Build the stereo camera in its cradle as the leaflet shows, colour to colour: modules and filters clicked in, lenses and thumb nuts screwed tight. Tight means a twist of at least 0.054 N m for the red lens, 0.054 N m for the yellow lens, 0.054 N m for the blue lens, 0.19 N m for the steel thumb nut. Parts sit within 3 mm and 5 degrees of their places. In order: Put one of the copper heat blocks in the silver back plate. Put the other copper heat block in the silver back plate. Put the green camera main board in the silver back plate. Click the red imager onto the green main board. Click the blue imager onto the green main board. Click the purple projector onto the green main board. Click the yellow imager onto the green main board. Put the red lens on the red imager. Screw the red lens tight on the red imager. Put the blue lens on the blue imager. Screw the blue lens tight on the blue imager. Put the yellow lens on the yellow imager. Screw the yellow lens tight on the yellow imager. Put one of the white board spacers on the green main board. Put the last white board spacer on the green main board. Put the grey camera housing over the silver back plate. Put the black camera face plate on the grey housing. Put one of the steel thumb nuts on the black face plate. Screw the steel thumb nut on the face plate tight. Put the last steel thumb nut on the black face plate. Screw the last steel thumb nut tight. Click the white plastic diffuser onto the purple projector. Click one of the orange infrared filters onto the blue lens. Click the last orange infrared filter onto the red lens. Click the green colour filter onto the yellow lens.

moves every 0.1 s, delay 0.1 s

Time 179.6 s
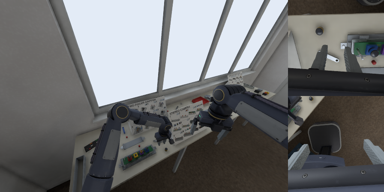C534 R572604317500600500597500476110e581541240 L537683353499600499410499456033e472585334

L525515504501476499500
L517513503500483500500
L510510502500490500500
L504505501
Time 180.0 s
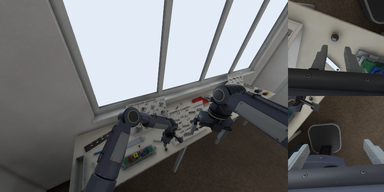C534 R572604317500600500597500476110e580541239 L545689354499600499425499434033e481590333

hold
hold
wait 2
L499510499500499500500e500509504
L499521498
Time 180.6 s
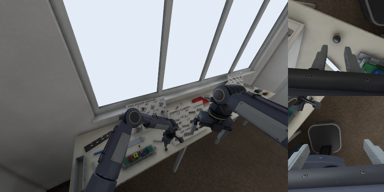C534 R572604317500600500597500476110e581541240 L546689355500600500426500433033e482592334

L499530497
L500531498
L499527498
L499518499
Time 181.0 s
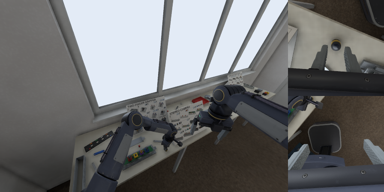C534 R572604317500600500597500476110e581541239 L546702354499600499426499433033e485600335

L499509499
hold
hold
hold
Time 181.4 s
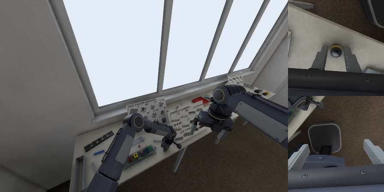C534 R572604317500600500597500476110e581541239 L546706354500600499426499433033e485601336

L499499499500500500467
hold
hold
hold
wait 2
